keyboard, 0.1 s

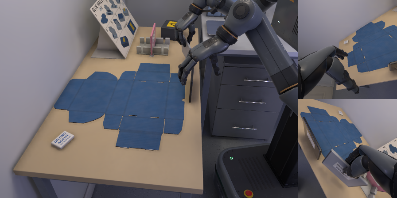R 156 558 1101, 11 99 3, -95 12 -30, 3, tips 17 36 123, 24 57 125, 6 55 125, -13 52 121. L 150 467 700, 0 100 0, 99 0 14, 96, tips 17 13 122, 29 -106 123, 6 -107 125, -18 -107 121. Base. Camera 699, -2 63 78, 100 3 0

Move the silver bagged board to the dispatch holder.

R> a12 r2 e1 j1 x3
